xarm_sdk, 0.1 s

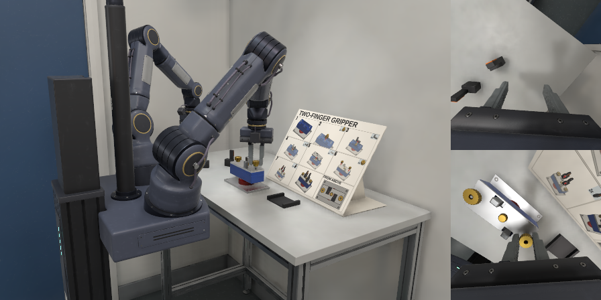R 438 3 954, 0 0 -100, 72 -69 0, 24. L 390 421 952, 0 0 -100, -46 89 0, 66. Base. Camera -314 -1079 1326, 49 84 -24, 87 -50 0
right.set_servo_cartesian([438.5, 2.9, 954.4, 180.0, 0.0, 46.2])
right.set_gripper_position(186)
left.set_servo_cartesian([389.9, 420.9, 951.6, -179.9, 0.3, -152.8])
left.set_gripper_position(513)
base.move(0.0, 0.0, 0.0)

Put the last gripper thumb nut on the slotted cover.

right.set_servo_cartesian([438.9, 2.9, 948.8, 180.0, 0.0, 46.2])
right.set_gripper_position(3)
left.set_servo_cartesian([390.0, 421.0, 951.4, -179.9, 0.2, -152.8])
base.move(0.1, 0.0, 0.0)
